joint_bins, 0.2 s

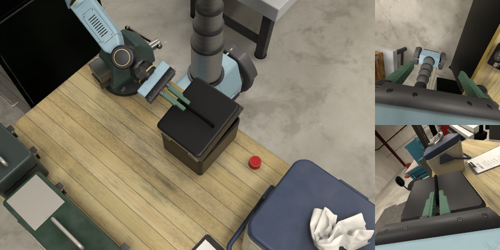R joints 58 123 -82 116 -144 -14 -107, 356 -572 209, 95 8 -30, 0 -96 -27, 10. L joints 121 2 -87 84 -59 97 -96, 351 -67 316, 0 0 -100, 0 -100 0, 110. Torso joints 329. Camera 740 -990 1123, -32 36 -88, 76 65 -1

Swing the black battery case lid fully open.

114 128 136 122 129 117 139 14 128 128 128 128 128 128 128 255 128
